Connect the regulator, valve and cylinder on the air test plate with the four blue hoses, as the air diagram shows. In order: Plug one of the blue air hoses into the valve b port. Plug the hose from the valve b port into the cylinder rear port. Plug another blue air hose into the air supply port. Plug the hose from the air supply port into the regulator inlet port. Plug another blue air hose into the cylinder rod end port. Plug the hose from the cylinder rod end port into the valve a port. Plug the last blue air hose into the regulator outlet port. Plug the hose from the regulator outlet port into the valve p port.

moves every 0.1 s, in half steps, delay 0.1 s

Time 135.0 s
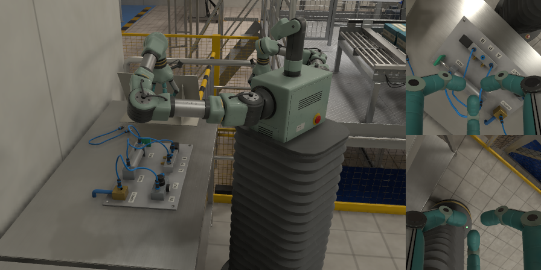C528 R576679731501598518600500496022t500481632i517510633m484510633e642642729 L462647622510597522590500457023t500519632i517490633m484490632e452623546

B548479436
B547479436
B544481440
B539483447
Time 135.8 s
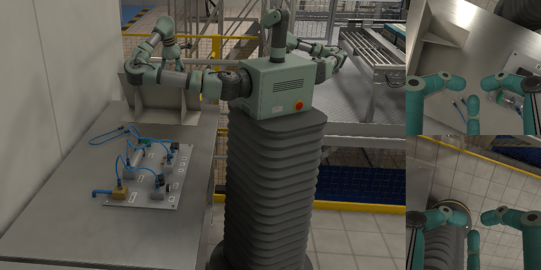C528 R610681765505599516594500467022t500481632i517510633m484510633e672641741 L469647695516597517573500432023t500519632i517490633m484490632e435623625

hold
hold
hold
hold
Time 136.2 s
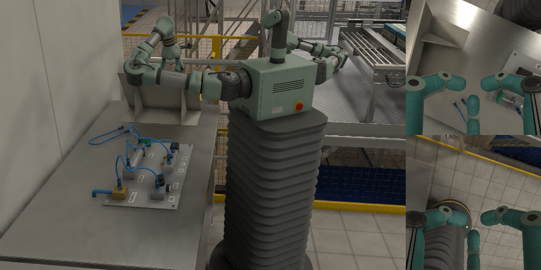C528 R610680762506598517594500467022t500481632i517510633m484510633e673641741 L469647692516597518573501432023t500519632i517490633m484490632e434623626

hold
hold
hold
hold
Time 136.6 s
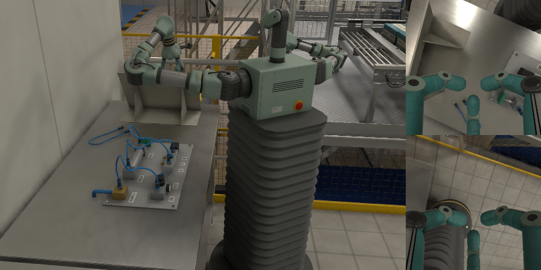C528 R609681764506599516594500467022t500481632i517510633m484510633e672642741 L469647694516597517573500432023t500519632i517490633m484490632e434623627

hold
hold
L488506499t500502500i502499500m498499500
L471516497t500505500i504498500m495497500
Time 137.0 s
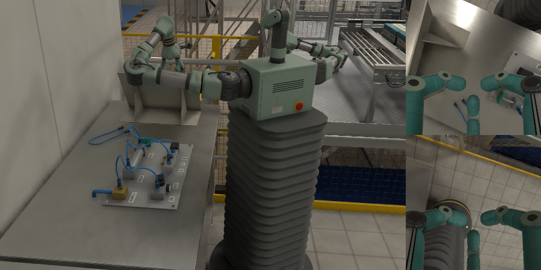C528 R609680763506599516594500467022t500481632i517510633m484510633e672642741 L468647693516597518573500432023t500519632i517490633m484490632e434623627

L444530493
L420544490m497498500
L396558486
L383568487
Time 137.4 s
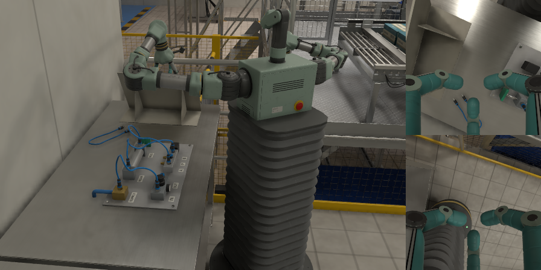C528 R609680764506599516594500467022t500481632i517510633m484510633e672642741 L460652693516597517573500432032t500524632i520488633m479488632e434627623

L374570487
L375572489499498503500
L375574489499498503500
L378578491
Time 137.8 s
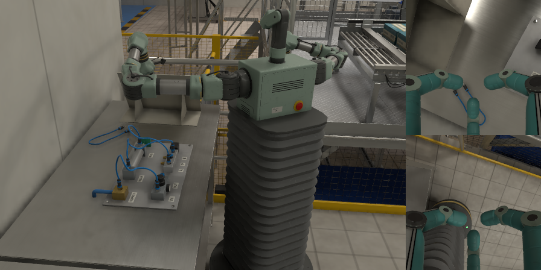C528 R609680763506599516594500467022t500481632i517510633m484510633e672642741 L438665691516597517573500432032t500524632i521488633m479488632e433635616

L389584499
L401594509e502548535
L417606518e504558547
L430616525e507562557
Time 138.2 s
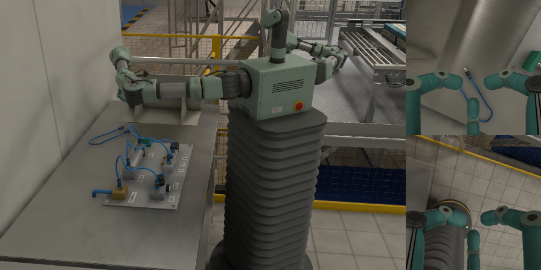C528 R609680763506599516594500467022t500481632i517510633m484510633e672642741 L417680691516597517574499433032t500524632i521488633m479488632e433641618

L445620529e510558558
L456618528
L473606521
L484590513
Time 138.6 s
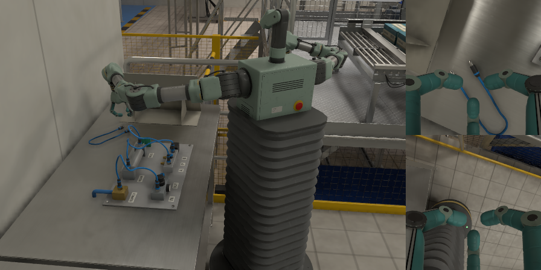C528 R609680764506599516594500467022t500481632i517510633m484510633e672642741 L404705695516597516574499433032t500524632i521488633m479488632e435651627

L495564507
L499542503
L503520501
hold
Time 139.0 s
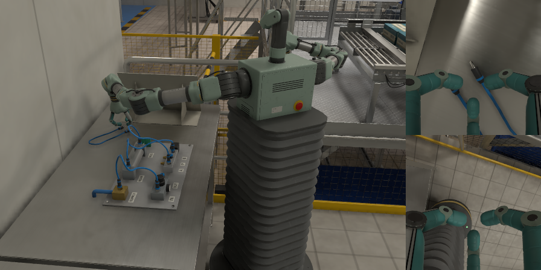C528 R609680763506599516594500467022t500481632i517510633m484510633e672642741 L403716697516597517574500433032t500524632i521488633m479488632e437657631

hold
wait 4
L504494500
hold
hold
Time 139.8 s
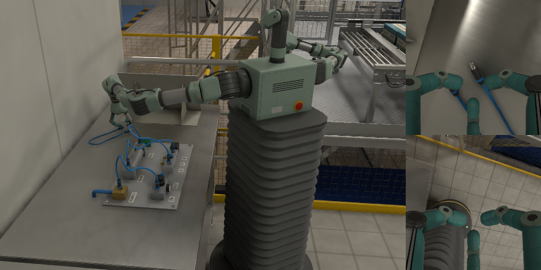C528 R609680764506599516594500467022t500481632i517510633m484510633e672642741 L403717697515597517574500433032t500524632i521488633m479488632e437658631

hold
L503504496
L503514496502500499500
L503530496
L503538496502502499500
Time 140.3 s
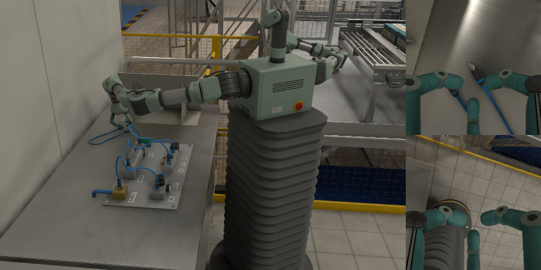C528 R609680764506599516594500467022t500481632i517510633m484510633e672642741 L403718697515597517574500433032t500524632i521488633m479488632e437658630

L503540496
L503532496
L504522498
L504512498
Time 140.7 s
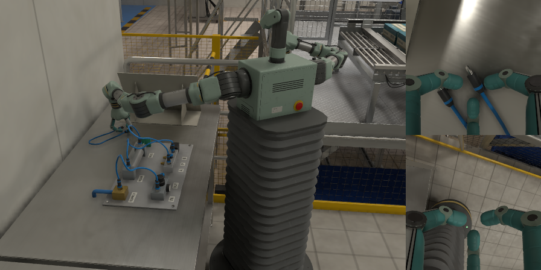C528 R609680764506599516594500467022t500481632i517510633m484510633e672642741 L403725697516597517573500432032t500524632i521488633m479488632e438662631

hold
Lm499500501
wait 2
L502502499t500495500i496502500m503502501
L503506501
